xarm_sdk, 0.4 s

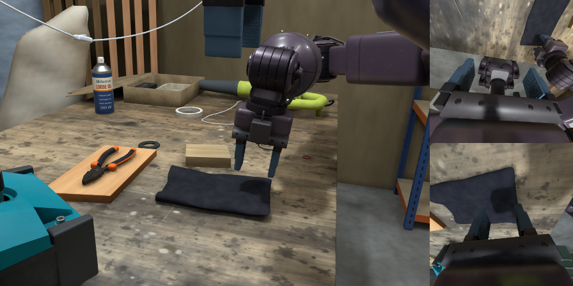R 629 -111 69, 10 1 -99, -99 -6 -10, 50. L 632 71 300, 0 0 -100, 0 -100 0, 94. Camera 521 518 344, 27 -90 -35, -96 -29 2
right.set_servo_cartesian([629.2, -110.9, 69.1, -174.2, 0.2, -86.6])
right.set_gripper_position(449)
left.set_servo_cartesian([631.5, 70.7, 300.2, 179.9, 0.0, 0.0])
left.set_gripper_position(850)

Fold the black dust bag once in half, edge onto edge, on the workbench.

right.set_servo_cartesian([601.8, -110.3, 49.6, -174.4, 0.4, -86.7])
left.set_servo_cartesian([631.8, 70.5, 300.0, 180.0, 0.0, 0.0])
